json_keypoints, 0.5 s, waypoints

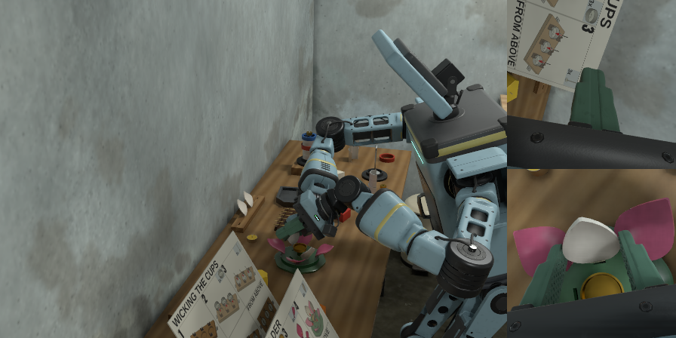R 498 -110 83, 34 -51 -79, -83 -56 0, 51. L 531 333 341, 82 -7 -57, 57 -4 82, 0. Base. Camera 516 1651 1096, 6 -91 -40, -100 -5 -2
{"right": {"points": [457.4, -48.8, 177.9, 527.4, -89.9, 82.7, 468.3, -129.6, 83.0]}, "left": {"points": [432.6, 341.8, 409.0, 536.7, 332.4, 349.2, 525.4, 333.2, 332.7]}, "base": [0.0, 0.0, 0.000]}

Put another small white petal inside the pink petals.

{"right": {"points": [455.2, -49.0, 174.6, 522.2, -91.8, 79.6, 471.1, -126.2, 79.0]}, "left": {"points": [432.5, 341.8, 409.1, 536.6, 332.4, 349.3, 525.3, 333.2, 332.8]}}
